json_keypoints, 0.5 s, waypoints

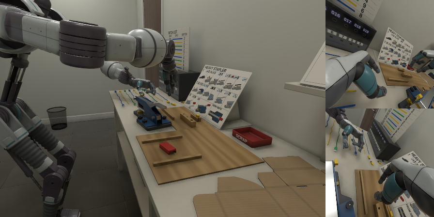R 731 -86 148, 8 -2 -100, 48 88 2, 17, tips 21 32 153, 23 85 155, 9 54 93. L 626 165 83, 15 -88 -45, -98 -17 0, 34, tips 21 -20 153, 21 -95 154, 9 -55 93. Camera 534 -1143 385, 14 95 -30, 99 -14 0
{"right": {"points": [721.8, -82.8, 267.8, 722.1, -101.8, 147.9, 739.9, -69.5, 148.5], "thumb": [21.1, 32.0, 153.1], "index": [22.9, 84.5, 155.2], "middle": [8.5, 54.2, 92.9]}, "left": {"points": [607.6, 271.2, 136.5, 599.4, 160.6, 83.1, 652.9, 170.1, 82.9], "thumb": [21.1, -20.3, 153.3], "index": [21.4, -95.4, 154.5], "middle": [8.6, -54.6, 93.1]}}

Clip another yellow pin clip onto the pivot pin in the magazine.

{"right": {"points": [814.3, -168.3, 231.6, 827.5, -181.9, 111.6, 826.9, -144.6, 113.1], "thumb": [21.3, 32.2, 153.2], "index": [22.8, 84.8, 155.2], "middle": [8.5, 54.2, 92.1]}, "left": {"points": [607.9, 271.1, 136.6, 599.6, 160.6, 83.3, 653.3, 170.1, 83.2], "thumb": [21.2, -20.0, 153.3], "index": [20.8, -95.8, 154.4], "middle": [8.6, -54.5, 93.1]}}
